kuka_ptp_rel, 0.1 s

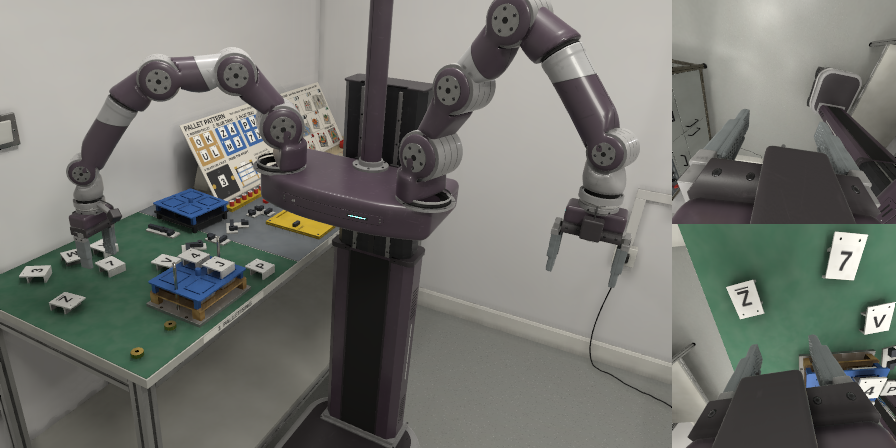R joints 48 40 42 63 0 36 36, 359 -516 130, -1 1 -100, -99 -11 1, 68. L joints 72 22 0 116 0 42 -72, 174 528 324, 0 0 -100, 0 -100 0, 94. Torso joints 844. Base. Camera 1167 547 817, -80 -42 -43, -48 88 4

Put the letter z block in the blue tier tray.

R: PTP_REL {A1 -0.39, A2 5.63, A3 -3.33, A4 -5.13, A5 -0.06, A6 2.67, A7 -0.43}
